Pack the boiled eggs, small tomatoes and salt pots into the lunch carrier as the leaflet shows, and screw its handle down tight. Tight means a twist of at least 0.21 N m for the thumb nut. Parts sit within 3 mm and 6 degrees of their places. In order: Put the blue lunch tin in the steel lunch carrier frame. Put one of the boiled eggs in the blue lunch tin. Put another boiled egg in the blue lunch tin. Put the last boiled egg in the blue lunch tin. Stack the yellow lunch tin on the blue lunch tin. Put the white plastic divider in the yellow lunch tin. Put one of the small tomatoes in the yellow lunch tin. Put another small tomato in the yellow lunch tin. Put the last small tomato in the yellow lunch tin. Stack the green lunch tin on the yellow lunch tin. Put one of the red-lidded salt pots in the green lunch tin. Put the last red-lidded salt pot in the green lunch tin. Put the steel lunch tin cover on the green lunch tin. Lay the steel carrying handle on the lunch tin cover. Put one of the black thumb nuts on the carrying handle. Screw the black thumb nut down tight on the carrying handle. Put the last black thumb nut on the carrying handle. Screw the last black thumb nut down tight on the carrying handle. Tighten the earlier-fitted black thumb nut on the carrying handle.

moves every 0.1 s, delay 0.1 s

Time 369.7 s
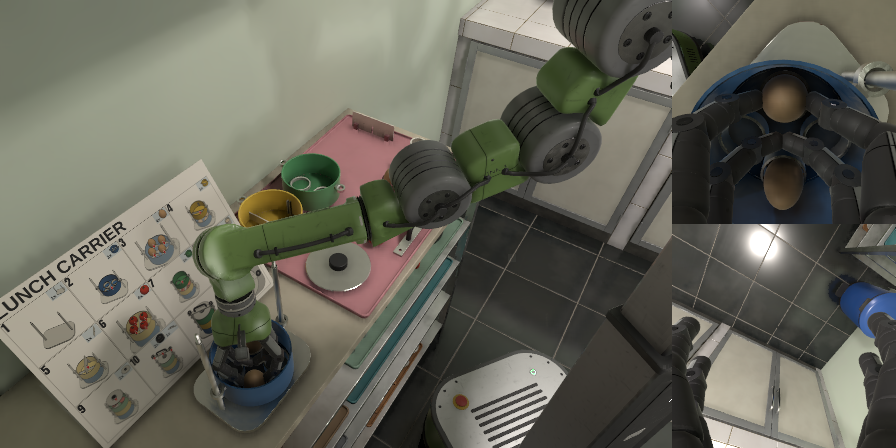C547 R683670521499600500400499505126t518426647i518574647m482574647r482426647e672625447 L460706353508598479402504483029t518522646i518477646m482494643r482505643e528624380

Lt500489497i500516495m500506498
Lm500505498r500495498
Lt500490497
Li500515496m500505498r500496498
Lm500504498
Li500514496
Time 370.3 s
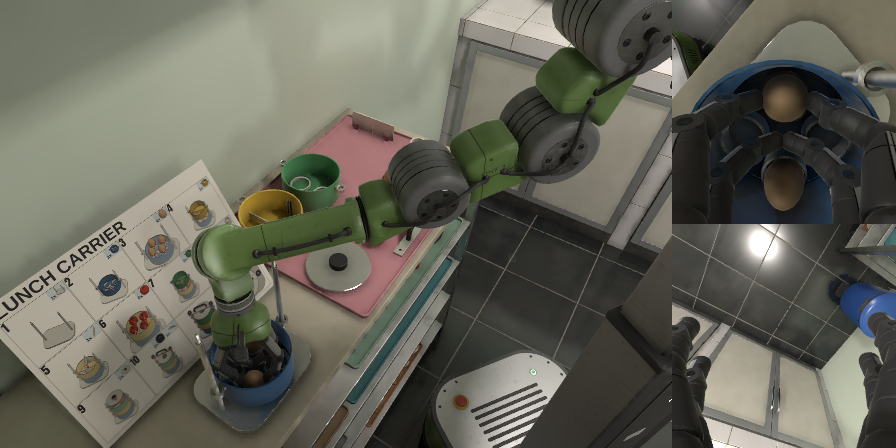C547 R683670521499600500400499505126t518426647i518574647m482574647r482426647e672625447 L460706353508598479402505483030t518523647i518477646m482493643r482506643e528624380

L502499499
hold
hold
hold
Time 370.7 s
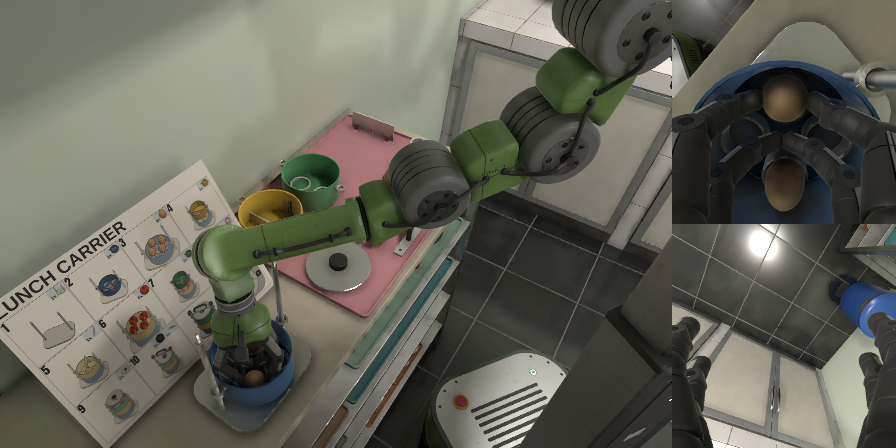C547 R683670521499600500400499505126t518426647i518574647m482574647r482426647e672625447 L461706352508598479402505483030t518523647i518477647m482493643r482506643e528624380

L501500500
L501501500
hold
hold
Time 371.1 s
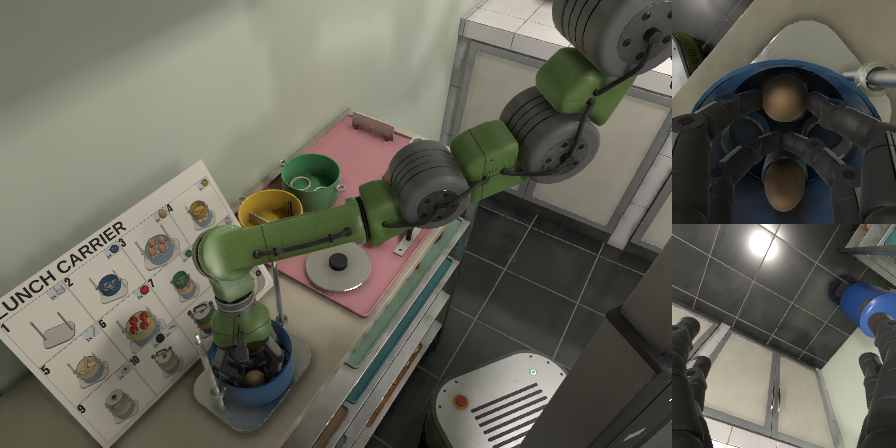C547 R683670521499600500400499505126t518426647i518574647m482574647r482426647e672625447 L461707353508598479402505483030t518523647i518477647m482493643r482506643e528624380

hold
Lt500495499i500507498m500502499r500498499
Lt500499500i500501500m500501500r500499500
Lt500501500i500499500m500499500r500501500
Lt500502500i500498500m500498500r500502500
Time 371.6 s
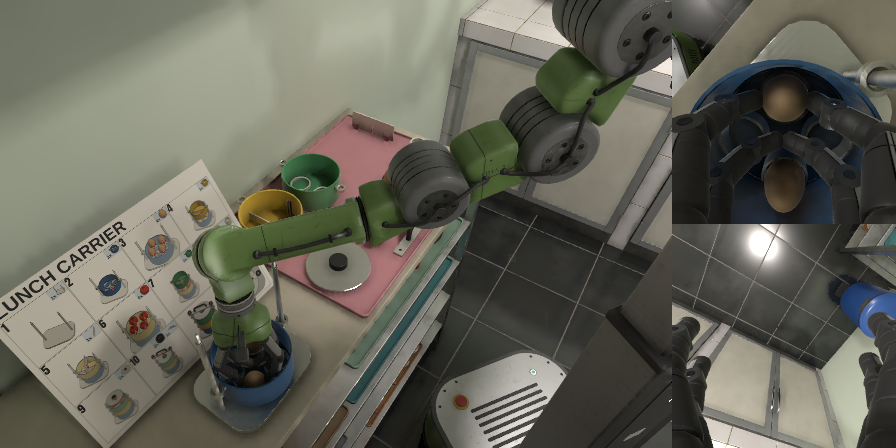C547 R683670521499600500400499505126t518426647i518574647m482574647r482426647e672625447 L461707353508598479402505483032t518524647i518476647m482493644r482506644e528624380

Lt500502500i500498500m500497500r500502500
Lt500503500i500498500m500497500r500503500
Lt500504500i500496500m500488502r500512502
Lt500502499i500498499m500486502r500516502
Lt500499499i500500499m500487502r500514502
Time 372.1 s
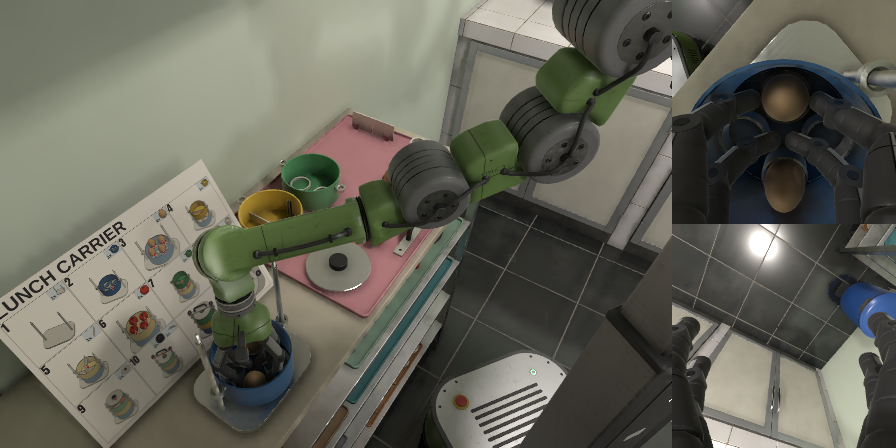C547 R683670521499600500400499505126t518426647i518574647m482574647r482426647e672625447 L461707353508598479402505483038t518527647i518473647m482488644r482511644e528624380

Li500502500r500509502
Lm500495501r500508502
Lr500508502
Lr500509502
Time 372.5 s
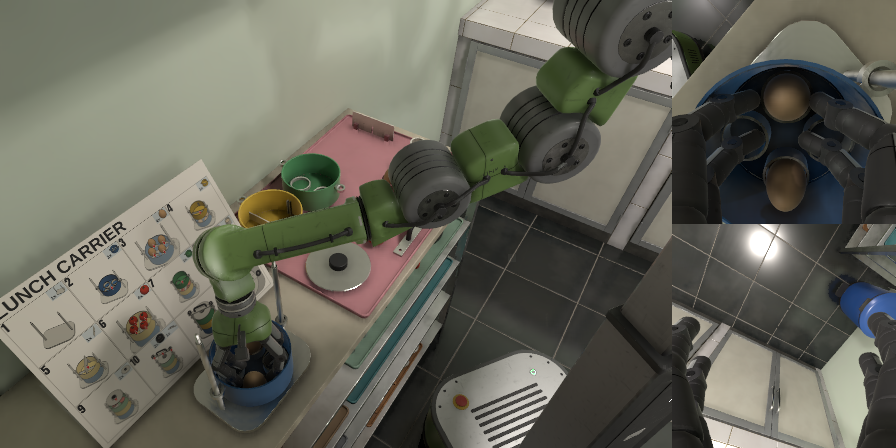C547 R684670521499600500400499505126t518426647i518574647m482574647r482426647e672625447 L461706353508598479402505483037t518527646i518473647m482476646r482521645e528624380

Lr500509502
Lr500510502
Lr500511502
Lr500511502
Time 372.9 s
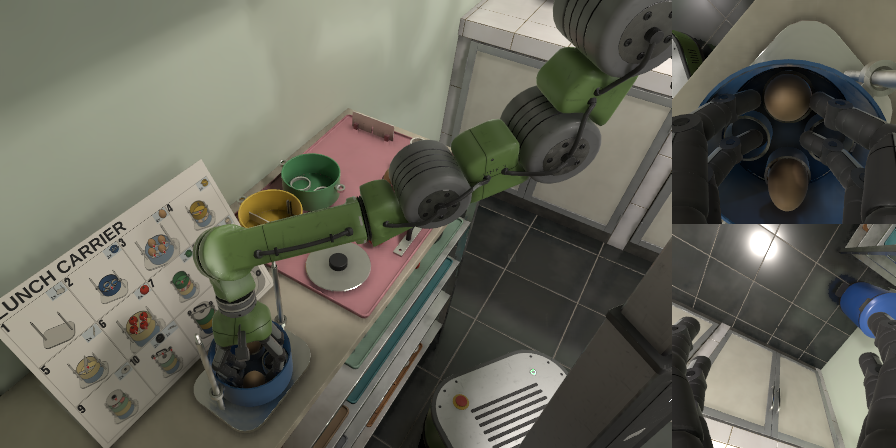C547 R684670521499600500400499505126t518426647i518574647m482574647r482426647e672625447 L461706353508598479402505483037t518527646i518474647m482474646r482522646e528624380

L500498499r500512502
L500493499r500512502
L500487499r500507501
L499479499r500496500
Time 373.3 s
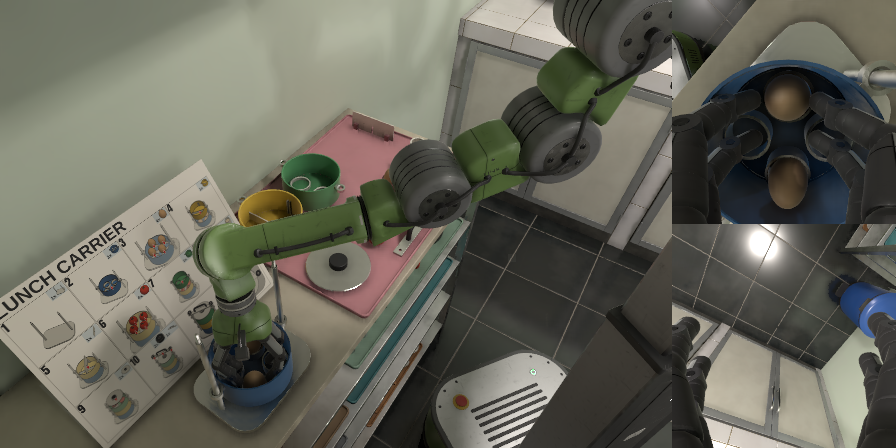C547 R683670521499600500400499505126t518426647i518574647m482574647r482426647e672625447 L461705353508598480402505483037t518527646i518474647m482474646r482532647e529624380

L504476498r500493499
L512476496e511492500
Re500504502 L518481492502500500500
L521489487503499501500
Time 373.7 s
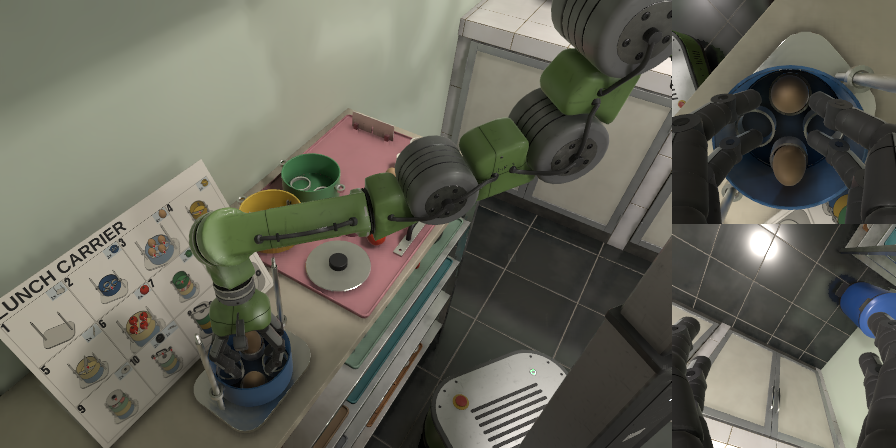C547 R683670521500600500400500505126t518426647i518574647m482574647r482426647e672624447 L462697352508598479402504483037t518527646i518474647m482474646r482528647e532622380

L520496482507498502500
L515498479511498504500
L510499478512498504500t500506500i500493500m500493500r500506500
L509500480511498504500t500511500i500488500m500488500r500511500
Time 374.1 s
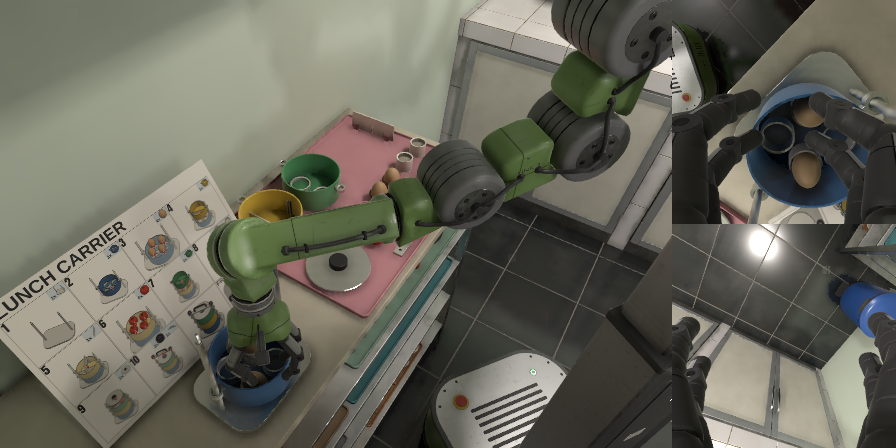C547 R684670521499600500400499505126t518426647i518574647m482574647r482426647e672626447 L469694346504599489402502481037t518527646i518474647m482474646r482527647e539622377

L506499486508498503500t500516500i500483500m500483500r500516500
L503500494504499502500r500513500
L501499499
L501499500
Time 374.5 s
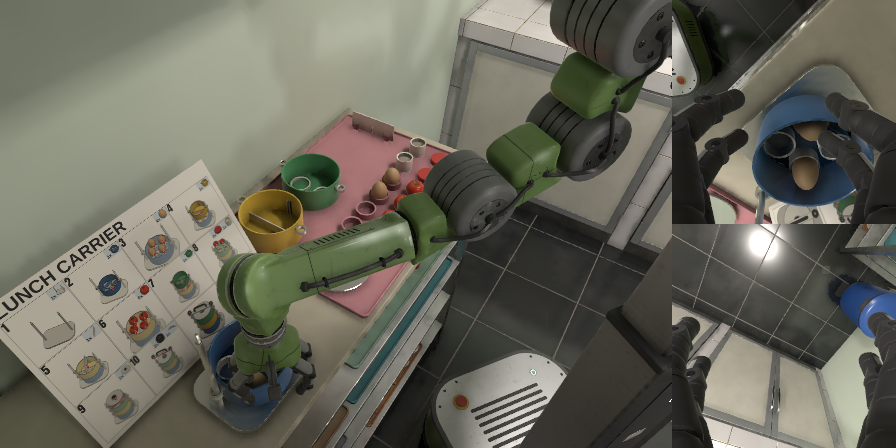C547 R683669521499600500400499505126t518426647i518574647m482574647r482426647e672626447 L472694341500600501402500479066t518541646i518459647m482459647r482540647e541623373

hold
hold
hold
L501485499
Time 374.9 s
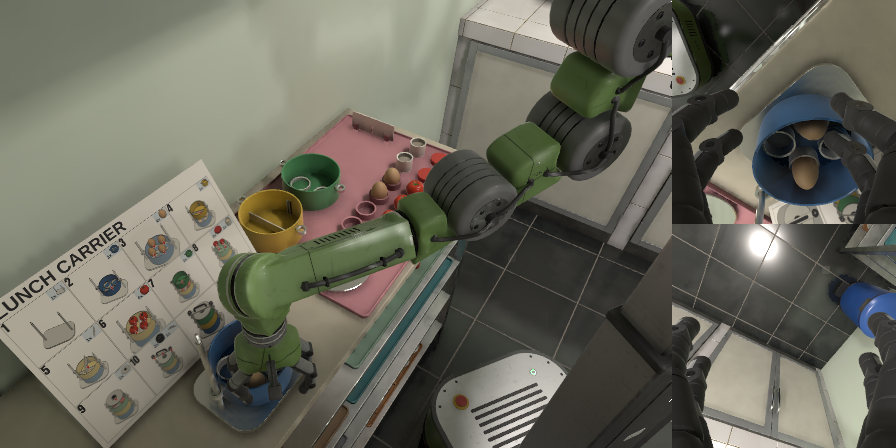C547 R683670521499600500400499505126t518426647i518574647m482574647r482426647e672626447 L472694341500600500402500479071t518543646i518457647m482456646r482544647e541623373

L501471499
L502459498
L503456499
L502453500
